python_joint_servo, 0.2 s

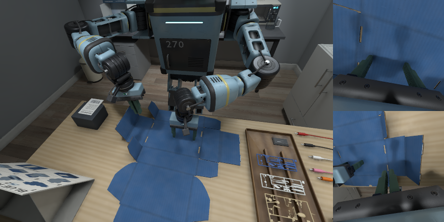R joints 112 36 -98 97 97 -75 57, 503 -136 137, 0 18 -98, 5 -98 -18, 6. L joints 90 18 -87 82 73 -85 64, 507 62 16, 0 0 -100, -1 -100 0, 79. Torso joints 471. Base. Camera 942 124 602, -69 -21 -70, -23 97 -7
right.servo_j([1.947, 0.627, -1.715, 1.687, 1.698, -1.304, 0.987])
right.gripper.move(0.006)
left.servo_j([1.564, 0.308, -1.519, 1.423, 1.275, -1.484, 1.114])
left.gripper.move(0.079)
torso.move(0.471)
base.move(0.000, 0.000, 0.000)

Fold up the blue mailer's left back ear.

right.servo_j([1.935, 0.571, -1.708, 1.659, 1.688, -1.308, 0.671])
right.gripper.move(0.046)
left.servo_j([1.607, 0.356, -1.491, 1.409, 1.313, -1.506, 1.035])
left.gripper.move(0.039)
